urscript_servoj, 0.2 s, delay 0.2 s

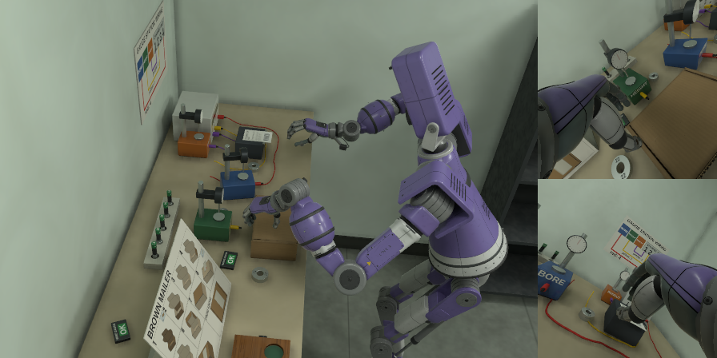R joints 81 79 -87 114 -46 -32 126, 560 -300 142, 72 13 -68, 67 12 73, 30, tips 15 24 124, 21 69 126, 4 69 125, -13 70 122. L joints 60 34 -18 111 43 -94 26, 540 194 152, -2 -14 -99, -99 12 0, 60, tips 15 -9 124, 21 -84 125, 4 -84 125, -12 -85 122. Torso joints 457. Base. Camera 216 1538 1425, 18 -76 -62, -96 -27 5
servoj([1.4188, 1.3830, -1.5241, 1.9913, -0.8094, -0.5618, 2.1949]) # right
rq_move(176) # right
set_thumb([0.015, 0.024, 0.124]) # right
set_index([0.021, 0.069, 0.126]) # right
set_middle([0.004, 0.069, 0.125]) # right
set_ring([-0.013, 0.070, 0.122]) # right
servoj([1.0536, 0.5976, -0.3124, 1.9299, 0.7425, -1.6379, 0.4603]) # left
rq_move(96) # left
set_thumb([0.015, -0.009, 0.124]) # left
set_index([0.021, -0.084, 0.125]) # left
set_middle([0.004, -0.084, 0.125]) # left
set_ring([-0.012, -0.085, 0.122]) # left
set_torso([0.457])
set_base([0.000, 0.000, 0.0000])

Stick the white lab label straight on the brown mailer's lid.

servoj([1.3770, 1.3805, -1.3641, 1.6754, -1.2062, -0.2759, 2.6527]) # right
set_index([0.021, 0.070, 0.125]) # right
servoj([1.0526, 0.5982, -0.3120, 1.9302, 0.7426, -1.6375, 0.4601]) # left
rq_move(95) # left
set_thumb([0.016, -0.009, 0.124]) # left
set_base([0.000, 0.000, -0.0002])
